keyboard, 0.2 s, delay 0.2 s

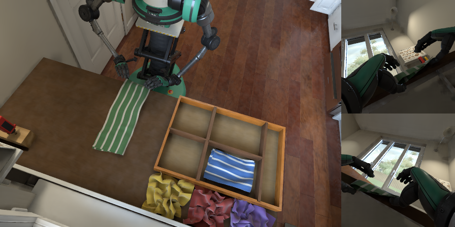R -185 1005 765, 30 21 -93, 6 -98 -20, 60, tips 15 9 124, 21 84 125, 4 84 125, -12 85 122, -27 87 109. L -67 1034 727, -78 21 -59, 17 98 13, 60, tips 15 -10 124, 21 -84 125, 4 -84 125, -13 -85 122, -28 -87 109. Base. Camera 1764, 6 88 47, 100 -7 0

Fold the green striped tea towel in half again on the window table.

R> a1 r7 s1 L> r8 w1
